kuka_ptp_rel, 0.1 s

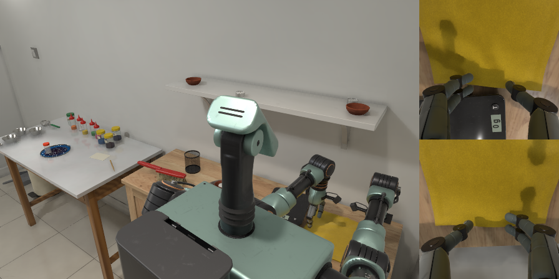R joints 57 -12 49 -7 -106 2, 661 -125 42, 0 0 -100, 99 11 0, 55, tips 0 -36 146, 12 35 146, -12 36 147. L joints 56 -17 51 -10 -107 18, 646 74 44, 0 0 -100, -99 -11 0, 56, tips 0 37 145, 12 -35 147, -12 -35 147. Torso joints 612. Base. Camera -309 -274 834, 66 62 -43, 67 -74 -2

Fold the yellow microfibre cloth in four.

R: PTP_REL {A1 -0.07, A2 0.06, A3 -0.76, A4 0.26, A5 0.81, A6 0.11}
R: GRIP(55.4)
L: PTP_REL {A1 -0.11, A2 0.04, A3 -0.44, A4 0.02, A5 0.55, A6 0.04}
L: GRIP(55.7)
